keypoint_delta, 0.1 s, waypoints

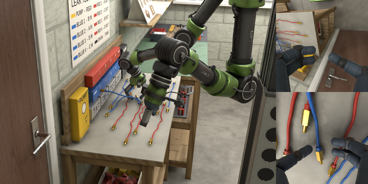R 6 745 1617, -6 100 -1, -98 -6 -17, 35, tips 0 -27 129, 12 25 131, -12 26 131. L 41 471 884, -15 90 41, -35 34 -87, 24, tips 0 21 130, 12 -20 130, -12 -20 131. Base. Camera 1614, 1 40 92, 100 -2 0

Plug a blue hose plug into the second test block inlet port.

R500473500489500499509501503t500506500i500495500m500495500 L500500500499502496502498504t500500500i500500500m500500500 B500501500
